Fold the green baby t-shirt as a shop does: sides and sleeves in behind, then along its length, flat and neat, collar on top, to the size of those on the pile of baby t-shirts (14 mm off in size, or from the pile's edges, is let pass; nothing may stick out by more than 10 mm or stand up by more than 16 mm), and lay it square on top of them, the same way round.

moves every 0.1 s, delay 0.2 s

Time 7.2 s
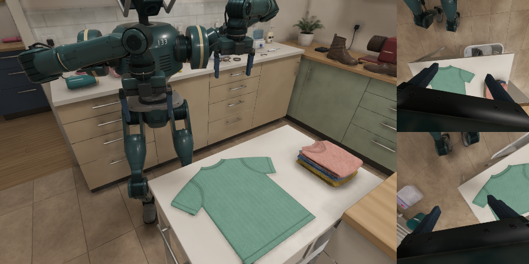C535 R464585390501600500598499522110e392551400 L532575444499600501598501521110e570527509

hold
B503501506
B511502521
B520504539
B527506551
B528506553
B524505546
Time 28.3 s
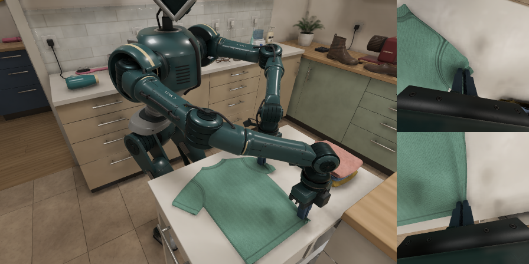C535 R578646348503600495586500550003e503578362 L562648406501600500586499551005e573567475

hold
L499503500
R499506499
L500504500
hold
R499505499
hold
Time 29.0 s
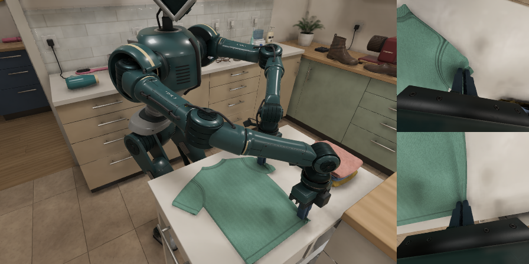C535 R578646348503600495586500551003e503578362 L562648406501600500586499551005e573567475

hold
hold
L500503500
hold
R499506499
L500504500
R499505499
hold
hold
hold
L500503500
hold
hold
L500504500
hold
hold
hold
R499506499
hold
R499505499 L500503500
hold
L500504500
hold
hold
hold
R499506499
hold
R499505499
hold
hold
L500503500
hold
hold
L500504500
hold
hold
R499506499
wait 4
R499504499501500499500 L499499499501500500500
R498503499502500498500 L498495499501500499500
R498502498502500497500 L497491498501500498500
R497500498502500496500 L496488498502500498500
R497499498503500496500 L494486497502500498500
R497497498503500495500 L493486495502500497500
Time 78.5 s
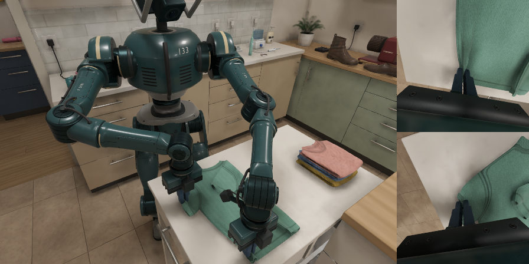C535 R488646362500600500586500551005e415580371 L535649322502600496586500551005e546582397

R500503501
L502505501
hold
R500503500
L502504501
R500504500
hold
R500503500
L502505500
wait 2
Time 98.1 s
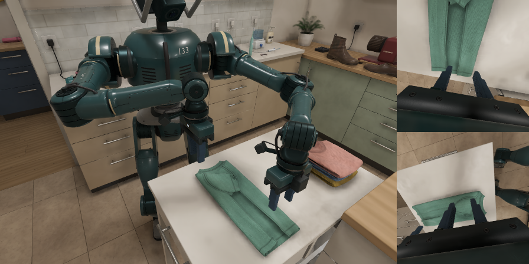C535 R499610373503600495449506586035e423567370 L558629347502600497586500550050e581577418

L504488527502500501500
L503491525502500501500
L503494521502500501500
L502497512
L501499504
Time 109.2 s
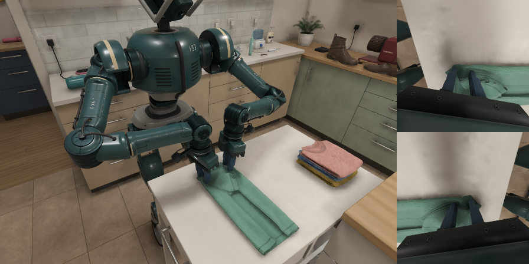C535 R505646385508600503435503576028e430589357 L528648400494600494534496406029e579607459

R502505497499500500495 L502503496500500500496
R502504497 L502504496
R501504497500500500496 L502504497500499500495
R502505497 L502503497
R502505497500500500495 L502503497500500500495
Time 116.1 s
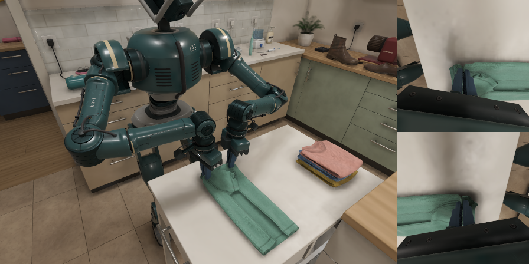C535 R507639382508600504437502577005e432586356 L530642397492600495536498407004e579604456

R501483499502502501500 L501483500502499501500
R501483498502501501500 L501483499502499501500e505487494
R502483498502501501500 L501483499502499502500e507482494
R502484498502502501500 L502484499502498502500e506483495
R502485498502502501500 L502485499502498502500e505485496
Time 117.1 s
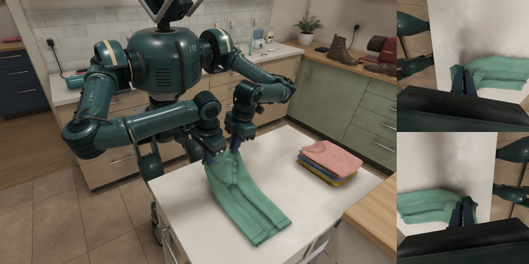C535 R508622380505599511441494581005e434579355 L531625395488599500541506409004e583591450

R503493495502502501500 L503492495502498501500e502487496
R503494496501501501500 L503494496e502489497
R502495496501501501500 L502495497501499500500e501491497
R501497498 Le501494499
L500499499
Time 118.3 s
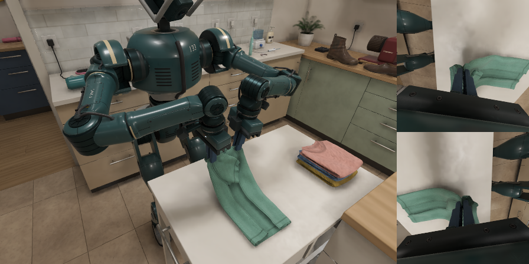C535 R510616377504599515444490582005e436576355 L533619392486599503544509411004e584583448

R494501510499498500500 L494501510500502500500
R494501510500498500500 L494501511500502500500
R494501509500498500500 L494500511500502500500
R494500510500498499500 L494500510499502500500
R493500510499497499500 L494500510499503500500
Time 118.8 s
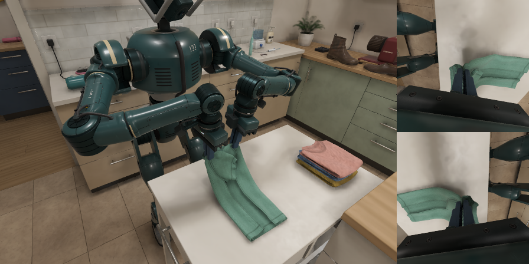C535 R508617381504599514442491581005e435576355 L530619396486599503542509410004e585583449

R494500510499497500500 L494501510499503500500
R494501509500497500500 L495501510500503500500
R495500509500497499500 L495500509500503500500
R495500508499497499500 L495500508499503500500
R495500507499497500500 L496500508
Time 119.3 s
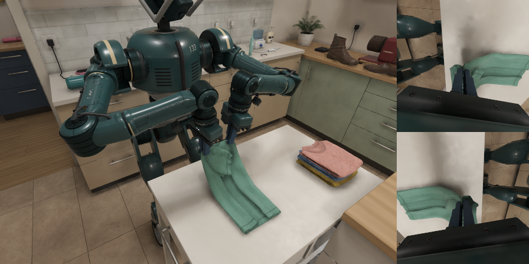C535 R505617387504599513438492578005e433577354 L527620402486599503537508408004e586584451

R496500506499497500500 L497500507499502500500
R497500505499497499500 L497500505499503499500
R497500504 L497500504500503499500
R497500504500498500500 L497500504500502500500
R498499503 L498499503
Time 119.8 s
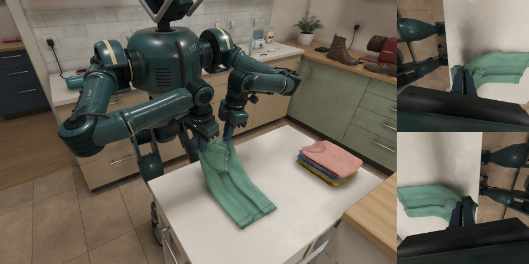C535 R503617390505599511434495575005e433577354 L525620405487599501533505406004e586585452

R499498502
R501497498501501500500 L501498499501499500500
R503498495501502501500 L503497496502498501500e501492498
R506498491502503501500 L505497491502498501500e503486498
R508498489502503502500 L508498488502498501500e502487497
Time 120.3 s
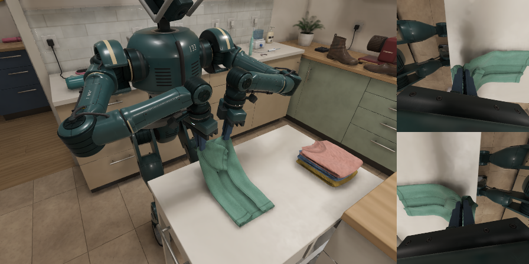C535 R502616391505599512433495574005e433577354 L525619406487599502532506406004e586585452

R508498487502503502500 L509498487502497501500e499494496
R509498486501502501500 L509498487502497501500
R509499487501502501500 L508499487502498500500
R508500488501503501500 L508499487502498500500
R507500488501503501500 L507500488502497501500
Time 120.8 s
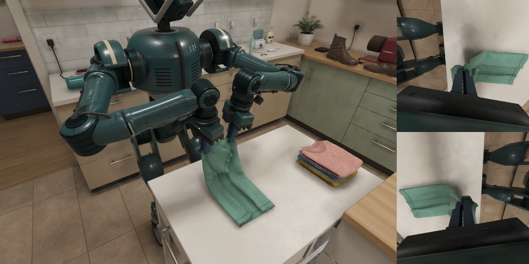C535 R506615385503599515437490577005e434576354 L528618400485599505537510408004e586580450

R507500488501503501500 L507500489502497501500
R507501489501503502500 L507501489501497500500
R506501490501503502500 L507501489501497500500
R506502490501503501500 L506501490502497501500
R506502490501503501500 L506501490502497501500
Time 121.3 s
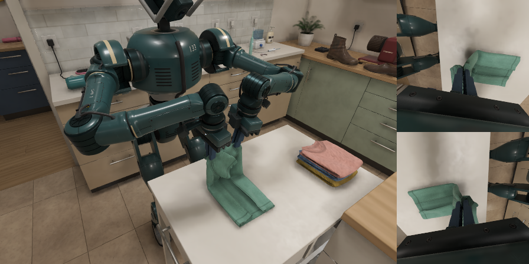C535 R510615379501599517442487580005e437576355 L532618394484598507541514410004e585579448

R506502490501503501500 L506502490501498500500
R506501491501502501500 L506502491501498500500
R506502491501502501500 L505502492501498500500
R505502492 L505502493501498500500
R503501495500501500500 L503501495
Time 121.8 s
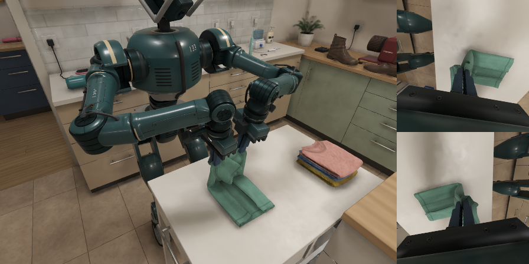C535 R513616373500598519446484583005e439575355 L536619388482598509545516412004e583579445

hold
hold
hold
hold
hold
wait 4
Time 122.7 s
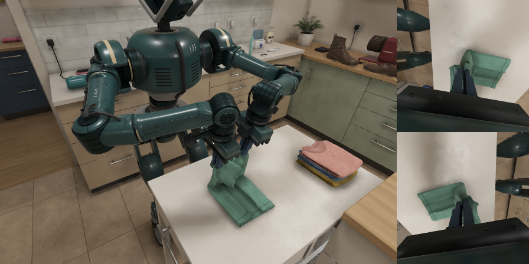C535 R515616371500598520447483583005e441575355 L537619386482598510547517413004e583579444

hold
R501501497501501501500 L502501497501499501500
R503503494 L504503494
R505505492501501501500 L505504492502499500500
R506505492501501501500 L505505491502498500500
R506506491501502501500 L506505490
R506507489501502502500 L506507489501498501500
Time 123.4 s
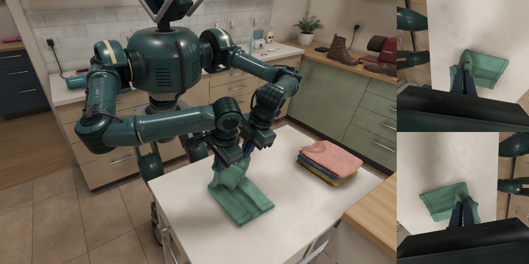C535 R516618369499598521449481584005e442576356 L539621384481598512548519414004e582579443

R507508489502502502500 L507508489502498501500
R507508489502502501500 L507508488502498501500
R507509489502502501500 L507509488502498501500
R507510489502502501500 L507510489502498501500
R507512489502502501500 L507511489502498501500
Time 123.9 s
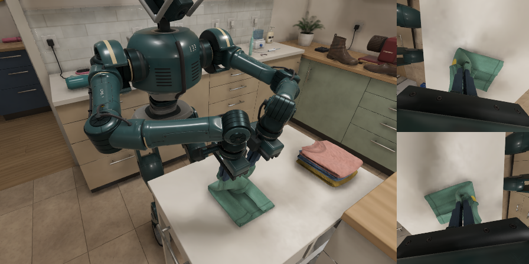C535 R520622362498597525452477585004e447577357 L542625377479597514551523417004e578580439

R507512489502502501500 L507512489502498501500
R506512490502502501500 L506512489502498501500
R506512491502502501500 L506512490501498502500
R505512491 L505512491501499502500
R505512492501501501500 L505512492502499501500
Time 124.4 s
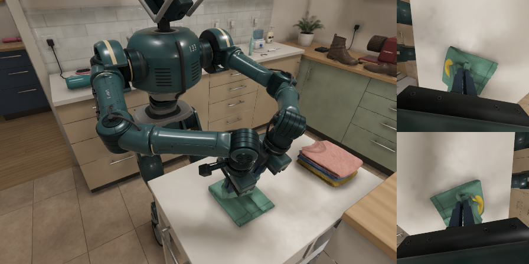C535 R523628357497595530456472585004e453579360 L546631371476596517553528420004e574581435

R504512494501501501500 L504512493502499500500
R503511495501501502500 L503511495502499500500
R502510495501501501500 L502510496
R502508496501501501500 L502508496501499501500
R501505498
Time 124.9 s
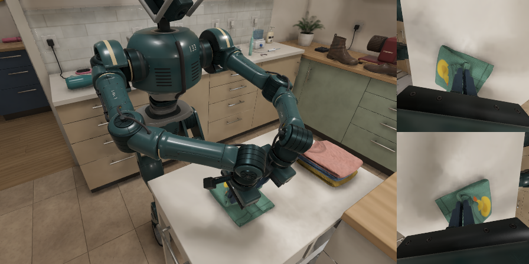C535 R525634353495595532458469585004e458580363 L548637368475595520554531422004e569583431

L500501499
L500500500
hold
hold
R499499502501500500500 L499500503501500500500
R498499505502500501500 L498499506
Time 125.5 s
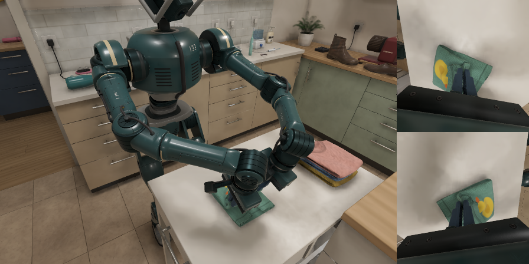C535 R526636353495595532458469585004e459581363 L548639368474594520554532422004e568583431

R497499507502500501500 L497499507502500501500
R497499507502500501500 L497500507
R497500505502500501500 L497500505502501501500
R498501503503500502500 L498501503503501501500
R499502501503500502500 L499502501503500502500
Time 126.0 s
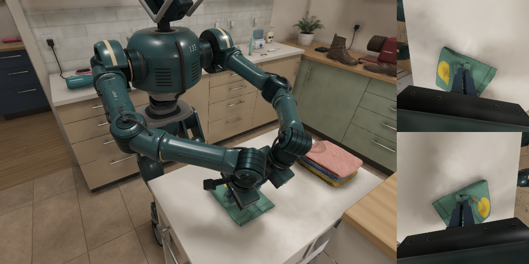C535 R524635356494593535458466584004e458581363 L547638370473594522554534423004e570584432

R500503501503500502500 L500503501503500502500
R500505501 L500505501503500502500
R500506500502500501500 L500506500503500501500
R500506500502500502500 L500506499502500501500
R500505500502500502500 L500505499
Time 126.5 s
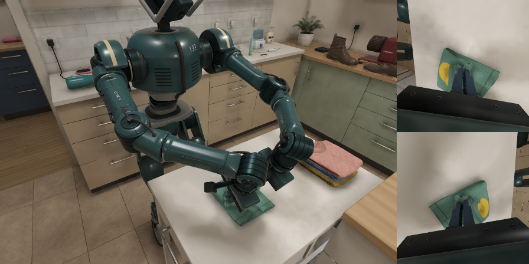C535 R524637356491591540459460582004e460582364 L547640371470591528552540425004e567584430

L500503500501500500500
R500501500 L500501500501500500490
hold
hold
hold
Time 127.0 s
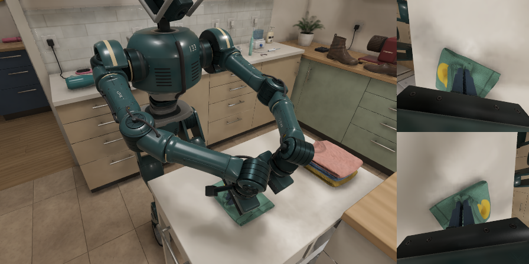C535 R524639356490591541460458582004e462582366 L547642371469591529552542425004e565584429

hold
R500499500498499498514 L500499500497500499515
R500498500496499497521 L500497501495501497522
R499497500494499496500 L500496501494501496500
R499497500493499496518 L500496500494501496519
R499497500493498496500 L500497500493501496500
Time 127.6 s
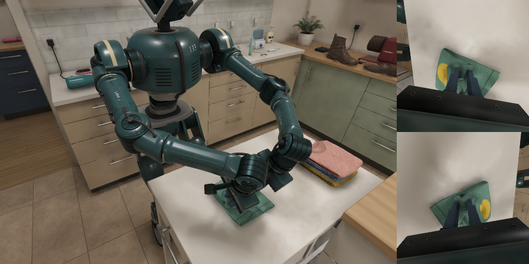C535 R524638356492592537458463583024e460582364 L546641371472593525552536423024e568585431

R500497501493498496516 L500497501492501496516
R500498501492498495500 L499498502492502496500
R500499501492498495513 L499499501493502495513
R499499501493498496500 L499499501493502495500
R499499501493498496505 L499499501493502495505
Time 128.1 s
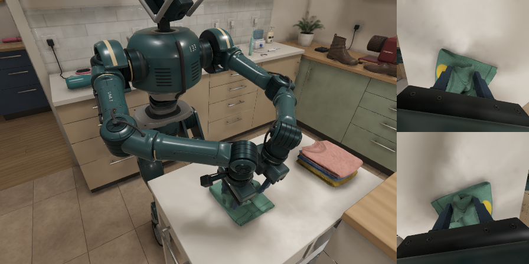C535 R524637357499598522452481586059e451582360 L546639372481598512552520417059e575584437

R499499501493498496500 L500499502493501495500
R499499501494499497500 L499499501494501496500
R500499501497499498500
L500500500
R500500500500500500500
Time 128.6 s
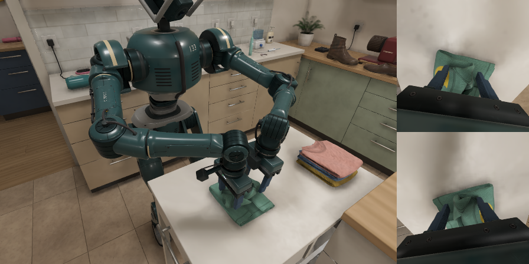C535 R524636357504599511450493586064e447581358 L546639372489599501551507414064e578584441

hold
hold
R501502500499500499500 L499501499498500499500
R502503500497500497500 L499503498496500498500
R502503500496500497500 L499504498495500498500
R502503500495500497500 L499503498495500498500
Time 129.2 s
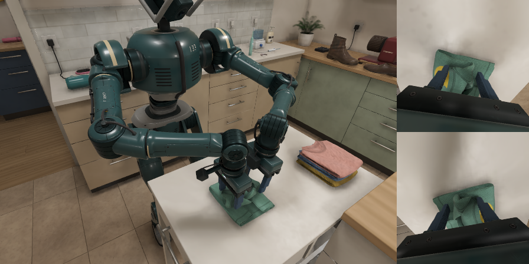C535 R524637357505599510449494586064e446581358 L546639372490599500551505414064e578584441

R502503499495500497500 L499502498495500498500
R502502499496500496500 L499502497494500498500
R502501498496500496500 L501501496495500497500
R503501497496500497500 L502501496496500497500
R503501495496500498500 L503500495496500498500
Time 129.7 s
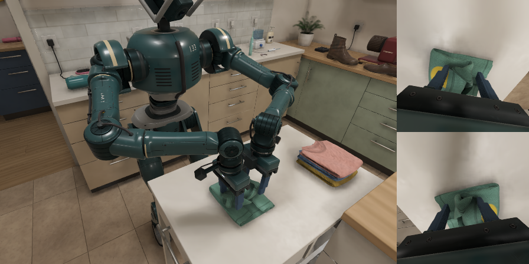C535 R525638357512599501449505586064e444582358 L545641370494599490551494414064e580586443

R504500494496500498497 L503501494496500498496
R504500493496500498507 L504500493496500498500
R504500493497500498500 L503500494497500498500
R504500493497500498500 L504500493497500498500
R505500493498500498495 L504500492498500499496
